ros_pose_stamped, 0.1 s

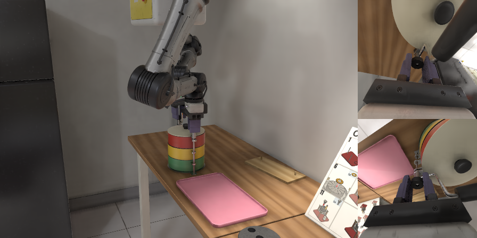R 81 -66 190, 0 0 -100, 23 97 0, 26. L 94 112 194, 0 0 -100, -99 -15 0, 26. Base. Camera -414 -1140 562, 36 89 -27, 93 -38 -1
right_pose: {position: {x: 0.0810, y: -0.0660, z: 0.1903}, orientation: {x: 0.116, y: 0.993, z: 0.002, w: 0.002}}
right_gripper: {position: 0.0256}
left_pose: {position: {x: 0.0939, y: 0.1117, z: 0.1940}, orientation: {x: -0.758, y: 0.652, z: 0.000, w: 0.002}}
left_gripper: {position: 0.0257}
base: {forward: 0.0000, left: 0.0000, turn_left: 0.000}

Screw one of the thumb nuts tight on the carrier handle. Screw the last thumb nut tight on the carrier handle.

right_pose: {position: {x: 0.0811, y: -0.0659, z: 0.1903}, orientation: {x: 0.120, y: 0.993, z: 0.002, w: 0.001}}
right_gripper: {position: 0.0000}
left_pose: {position: {x: 0.0936, y: 0.1109, z: 0.1950}, orientation: {x: -0.696, y: 0.718, z: -0.002, w: -0.001}}
left_gripper: {position: 0.0000}
base: {forward: -0.0001, left: 0.0000, turn_left: 0.000}
